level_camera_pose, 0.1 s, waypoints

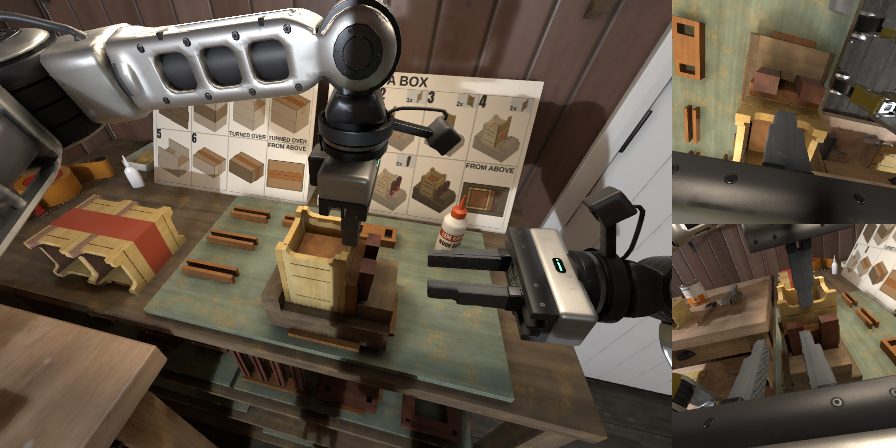R 114 255 201, -95 18 24, 24 -1 97, 33. L 19 254 263, 0 100 0, -23 0 -97, 0. Base. Head 14 42. Camera 430, 0 67 74, 100 0 0
R529564300405518524524499597033 L505563316500600500477500403000 B500500500 E500500

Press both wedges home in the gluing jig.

R529564301405518523524500597033 L505567316500600500477500403000 B500500501 E497498
